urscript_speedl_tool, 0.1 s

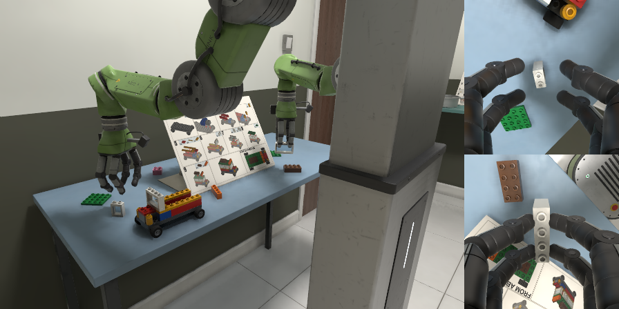R 185 285 1010, 1 100 1, -4 1 -100, 10, tips 19 -12 146, 18 13 146, -18 13 146, -18 -12 146. L -286 314 711, 0 100 0, -31 0 -95, 34, tips 18 25 147, 18 -25 147, -18 -25 146, -18 25 146. Base. Camera 413, 0 31 95, 100 0 0

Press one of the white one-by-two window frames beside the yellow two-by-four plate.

speedl(in_tool([0.000, 0.000, 0.000, 0.00, 0.00, 0.00]), a=5) # right
rq_move(255) # right
set_thumb([0.000, 0.000, 0.000]) # right
set_index([0.000, 0.000, 0.000]) # right
set_middle([0.000, 0.000, 0.000]) # right
set_ring([0.000, 0.000, 0.000]) # right
speedl(in_tool([-0.075, -0.016, 0.056, -0.01, 0.00, -0.60]), a=5) # left
rq_move(186) # left
set_thumb([0.000, 0.000, 0.000]) # left
set_index([0.000, 0.000, 0.000]) # left
set_middle([0.000, 0.000, 0.000]) # left
set_ring([0.000, 0.000, 0.000]) # left
set_base([0.000, 0.000, 0.00])
